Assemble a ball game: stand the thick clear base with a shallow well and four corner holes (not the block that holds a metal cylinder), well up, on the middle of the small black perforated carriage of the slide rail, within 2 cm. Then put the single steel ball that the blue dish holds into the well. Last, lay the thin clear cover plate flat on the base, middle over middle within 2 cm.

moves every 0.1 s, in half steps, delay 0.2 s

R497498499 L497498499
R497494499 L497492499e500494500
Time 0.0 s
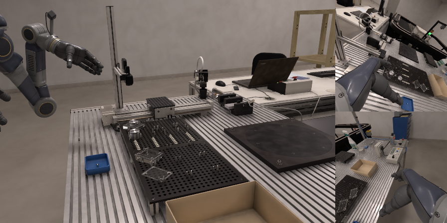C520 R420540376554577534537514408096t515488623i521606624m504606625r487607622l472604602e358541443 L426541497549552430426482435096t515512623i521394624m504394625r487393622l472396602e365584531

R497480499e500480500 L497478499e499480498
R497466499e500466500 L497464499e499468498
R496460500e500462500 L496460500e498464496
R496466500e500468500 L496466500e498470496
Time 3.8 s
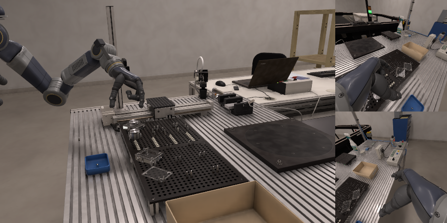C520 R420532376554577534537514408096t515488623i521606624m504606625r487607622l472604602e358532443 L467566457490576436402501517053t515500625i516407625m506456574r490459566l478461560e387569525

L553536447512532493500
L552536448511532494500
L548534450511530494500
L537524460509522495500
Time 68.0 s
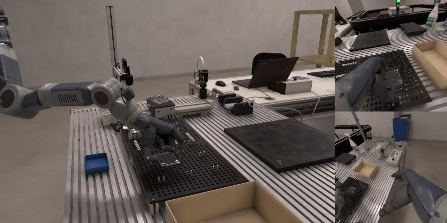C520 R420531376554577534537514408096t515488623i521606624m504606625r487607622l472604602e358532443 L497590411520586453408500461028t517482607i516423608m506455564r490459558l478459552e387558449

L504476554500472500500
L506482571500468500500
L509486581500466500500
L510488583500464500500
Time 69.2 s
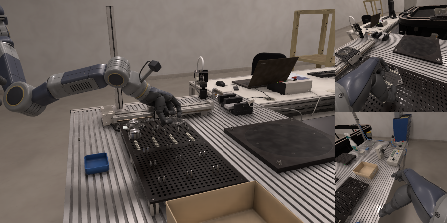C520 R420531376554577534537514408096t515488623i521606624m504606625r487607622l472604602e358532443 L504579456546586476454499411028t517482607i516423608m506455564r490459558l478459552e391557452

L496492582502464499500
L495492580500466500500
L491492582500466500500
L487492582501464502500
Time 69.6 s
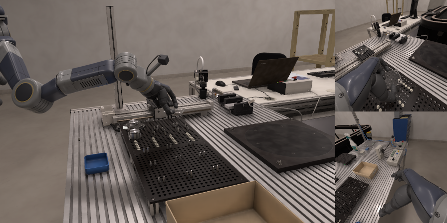C520 R420531376554577534537514408096t515488623i521606624m504606625r487607622l472604602e358532443 L504578475551586490480500402028t517482607i516423608m506455564r490459558l478459552e396555455

L486492580501464502500
L484494581500464500500
L480496581500464500500e525484521
L477496580502464499500e525484521
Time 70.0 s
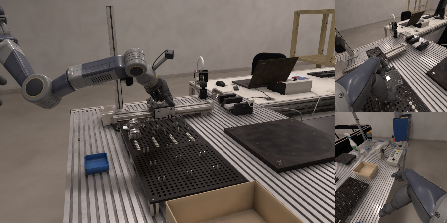C520 R420531376554577534537514408096t515488623i521606624m504606625r487607622l472604602e358532443 L502576494551586504508500400028t517482607i516423608m506455564r490459558l478459552e402553460

L474496579502464499500
L475498581500464500500
L475498581500466500500
L474498579500466500500
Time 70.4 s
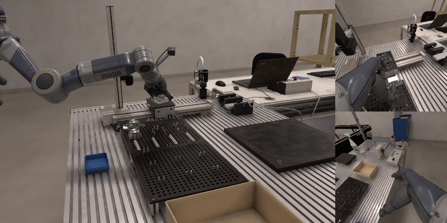C520 R420531376554577534537514408096t515488623i521606624m504606625r487607622l472604602e358532443 L498576513548586518535500406028t517482607i516423608m506455564r490459558l478459552e406550465

L474498579500466500500
L475502577500470500500
L476510569500478500500
L483520545500488500500
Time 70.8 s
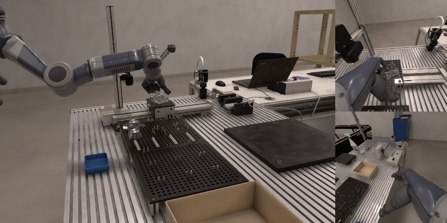C520 R420531376554577534537514408096t515488623i521606624m504606625r487607622l472604602e358532443 L492576534541586531561500421028t517482607i516423608m506455564r490459558l478459552e413546477

L489528522
L495522507
L496514502
L496512500
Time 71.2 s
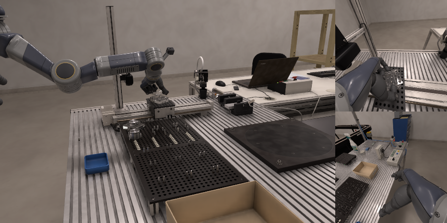C520 R420531376554577534537514408096t515488623i521606624m504606625r487607622l472604602e358532443 L489581543538586534567500426028t517482607i516423608m506455564r490459558l478459552e414547480

L496512500
L497506499
hold
hold
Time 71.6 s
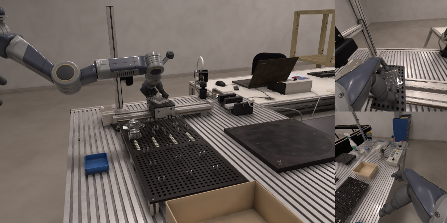C520 R420531376554577534537514408096t515488623i521606624m504606625r487607622l472604602e358532443 L489584543538586534567500426028t517482607i516423607m506455564r490459558l478459552e413548481

Lt499497499i501504499r500499500
L497498499t499499500i500501500
L497496499t500501500i500499500r500501500
L497494499t500502500i499498502r500501500
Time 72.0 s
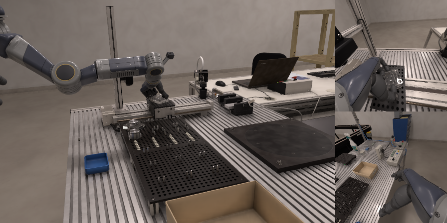C520 R420531376554577534537514408096t515488623i521606624m504606625r487607622l472604602e358532443 L489584543538586534567500426028t516482607i516423607m506455564r490458558l478459552e414548481

Lt500504502i499496504
L496492497t499504504i499497504m500501503r500500502l500501502
L496486497m500501505r500501503
L497478499
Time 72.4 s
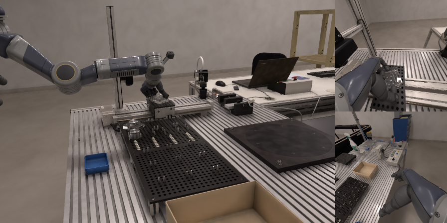C520 R420532376554577534537514408096t515488623i521606624m504606625r487607622l472604602e358532443 L489584543538586534567500426032t516485608i515420610m506455565r490459558l478459552e414548481

L497470499t500501501m500500504r500501503l500500502
L496466500m500500504
L496476500m500500504r500500502
Lr500500502l500500502
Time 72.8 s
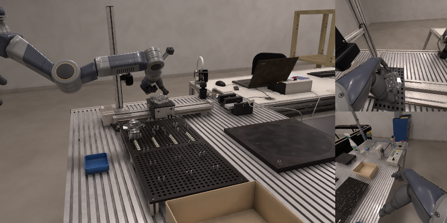C520 R420531376554577534537514408096t515488623i521606624m504606625r487607622l472604602e358532443 L489578543538586534567500426035t515488611i515419612m506457571r490460562l478460555e414546480

Lr500500502
Lm500500501r500500502
Lr500500502l501500502
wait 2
L496498497l500501501
hold
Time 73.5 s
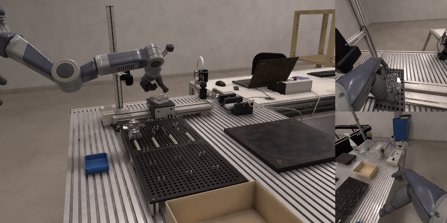C520 R420531376554577534537514408096t515488623i521606624m504606625r487607622l472604602e358532443 L489577543538586534567500426035t515488611i515419612m506457574r490460566l479460559e414546480

L496496497
hold
Ll501500501
L499492494500502500500t500504507i500492512e500492491
L501484486500506500500t500512513i500484514
L506472469500512500500t499522510i501481509
L513462452502520499500t500518504
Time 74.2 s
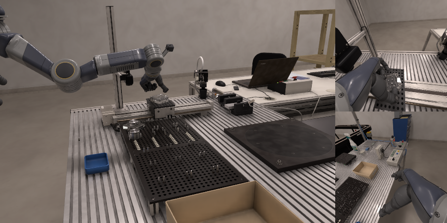C520 R420531376554577534537514408096t515488623i521606624m504606625r487607622l472604602e358532443 L489577542538586534566500425037t515489613i515416616m506457574r490460566l479461560e414545479

L520460435502524499500t500512500i500492499
L524466426500526500500i500496499
L526470425500524500500
L523474429500522500500
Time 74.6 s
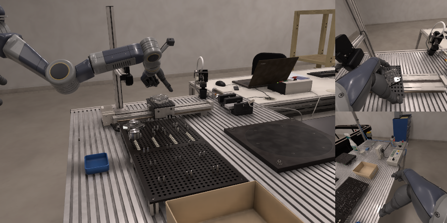C520 R420531376554577534537514408096t515488623i521606624m504606625r487607622l472604602e358532443 L493570532543586529556500417069t515510623i515396624m506457574r490460566l479461560e413545473

L519480442500520500500
L512484459499514498500
L506490477499508498500
hold
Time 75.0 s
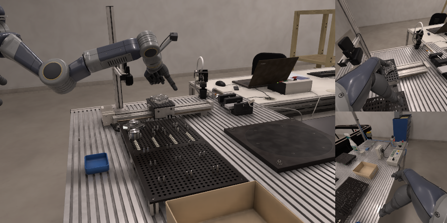C520 R420532376554577534537514408096t515488623i521606624m504606625r487607622l472604602e358532443 L499564516547586520539500408072t515512623i515394624m506457574r490460566l479461560e411543466

hold
hold
hold
hold
